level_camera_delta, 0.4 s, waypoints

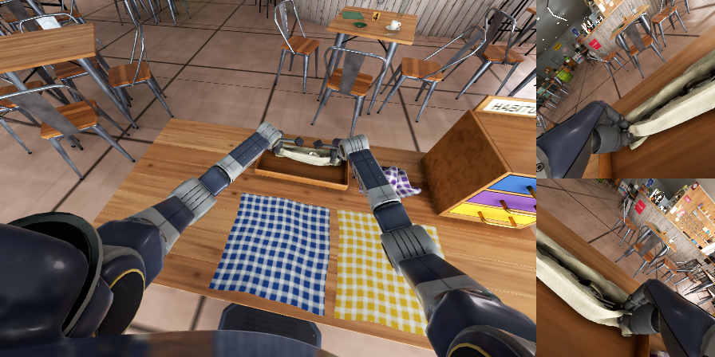R 267 630 549, 2 100 7, 20 -7 98, 0, tips 16 41 125, 22 52 126, 4 49 126, -13 46 122, -28 49 110. L 39 631 598, 1 100 7, -20 7 -98, 0, tips 18 -49 124, 26 -59 128, 6 -43 123, -12 -47 122, -27 -49 110. Base. Head 12 54. Camera 661, 0 81 58, 100 0 0

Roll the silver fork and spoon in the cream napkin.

R500500502500500500501t504537481i496478490m501490495r500501500l500500500 L500500500t501470483i492528488m499504497r500500500l500500500 B500500500 E499500
